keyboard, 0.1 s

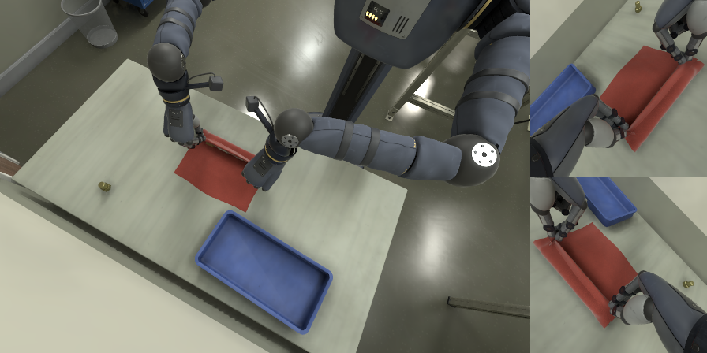R -152 620 352, 16 95 27, -17 30 -94, 0, tips 16 40 125, 24 47 124, 7 50 127, -10 43 56, -22 42 51. L 18 619 255, 16 94 29, 71 -31 63, 0, tips 15 -41 125, 24 -51 126, 6 -46 125, -10 -43 56, -22 -42 51. Camera 1536, 4 93 36, 100 -5 0

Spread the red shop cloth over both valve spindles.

R> a1 s2 k1 L> f1 s1 k1
